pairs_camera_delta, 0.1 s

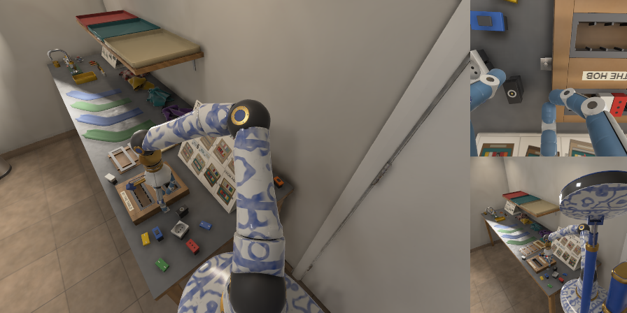R -262 136 780, 0 70 71, -17 -70 69, 40, tips 0 -64 147, 9 4 146, -9 5 147. Base. Head -39 45. Camera 742, 0 -71 -70

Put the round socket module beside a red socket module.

position x=+8 y=+15 z=-11 rotation rx=-0.5 ry=-6.4 rz=-6.3 thumb thumb_x=+0 thumb_y=+0 thumb_z=+0 index index_x=+1 index_y=+0 index_z=+0 middle middle_x=+0 middle_y=+1 middle_z=+0 | base forward=+0 left=+0 turn_left=+0.0
